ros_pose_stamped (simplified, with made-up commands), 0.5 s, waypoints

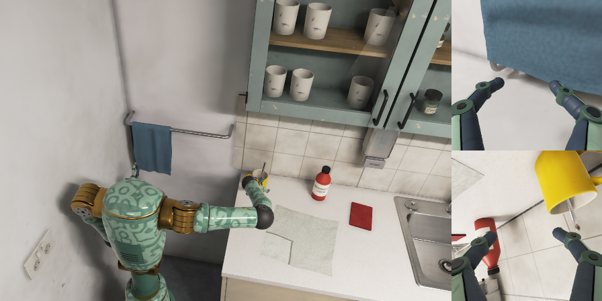R 469 -420 136, 67 -36 -64, 62 76 22, 50, tips 0 -32 97, 0 28 97. L 480 189 124, 89 3 45, 45 0 -89, 40, tips 0 26 96, 0 -25 97. Camera -732 -383 1307, 77 9 -64, 16 -99 5
right_pose: {position: {x: 0.4688, y: -0.4205, z: 0.1365}, orientation: {x: 0.346, y: 0.838, z: -0.042, w: 0.419}}
right_gripper: {position: 0.0499}
right_thumb: {thumb_x: 0.0000, thumb_y: -0.0324, thumb_z: 0.0965}
right_index: {index_x: 0.0000, index_y: 0.0283, index_z: 0.0969}
left_pose: {position: {x: 0.4802, y: 0.1886, z: 0.1237}, orientation: {x: -0.379, y: 0.362, z: -0.599, w: 0.605}}
left_gripper: {position: 0.0402}
left_thumb: {thumb_x: 0.0000, thumb_y: 0.0258, thumb_z: 0.0963}
left_index: {index_x: 0.0000, index_y: -0.0253, index_z: 0.0965}

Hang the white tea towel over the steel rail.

right_pose: {position: {x: 0.4120, y: -0.4547, z: 0.1293}, orientation: {x: 0.590, y: 0.778, z: -0.023, w: 0.214}}
right_gripper: {position: 0.0410}
right_thumb: {thumb_x: 0.0000, thumb_y: -0.0268, thumb_z: 0.0966}
right_index: {index_x: 0.0000, index_y: 0.0228, index_z: 0.0965}
left_pose: {position: {x: 0.4802, y: 0.1887, z: 0.1236}, orientation: {x: -0.379, y: 0.362, z: -0.599, w: 0.605}}
left_gripper: {position: 0.0404}
left_index: {index_x: 0.0000, index_y: -0.0255, index_z: 0.0965}
